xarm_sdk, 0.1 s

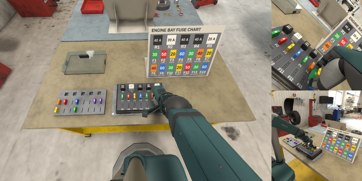R 46 443 112, 0 0 -100, 0 100 0, 14, tips 15 27 124, 15 66 125, 7 45 63. Base. Head 88 62. Camera -58 237 613, 2 47 -88, 100 -4 0
arm.set_servo_cartesian([46.1, 442.9, 112.4, -179.9, 0.1, -180.0])
arm.set_gripper_position(121)
arm.move_thumb(15.0, 26.8, 124.1)
arm.move_index(15.3, 65.9, 125.4)
arm.move_middle(6.6, 45.2, 63.1)
base.move(0.0, 0.0, 0.0)
head.move(88.0, 62.0)

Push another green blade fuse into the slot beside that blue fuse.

arm.set_servo_cartesian([46.1, 444.0, 96.2, -179.9, 0.1, -179.9])
arm.set_gripper_position(0)
arm.move_thumb(17.0, 44.8, 119.1)
arm.move_index(17.3, 48.9, 120.4)
arm.move_middle(6.6, 44.4, 63.8)
base.move(0.1, 0.0, 0.0)
